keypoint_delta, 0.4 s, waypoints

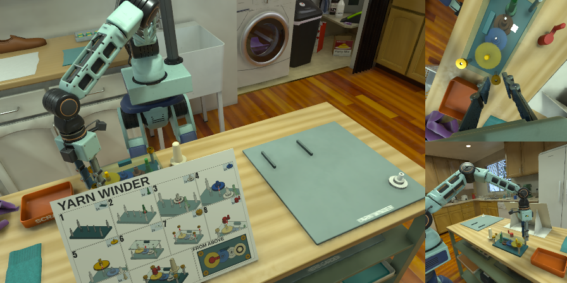R -396 652 663, 0 100 0, 93 0 -37, 35. Base. Camera 740, -4 61 79, 100 6 0

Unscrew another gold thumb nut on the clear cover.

R500500500517500493482500507 B500500500
